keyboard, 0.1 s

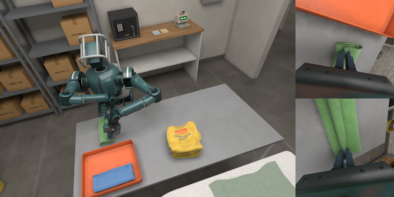R -420 985 877, -41 91 -13, -87 -42 -25, 9. L -364 985 690, -38 91 -18, -88 -42 -24, 8. Base. Camera 1818, -6 68 73, 100 9 0

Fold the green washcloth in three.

R> s1 i1 l3 z24 L> s1 i1 l2 z25
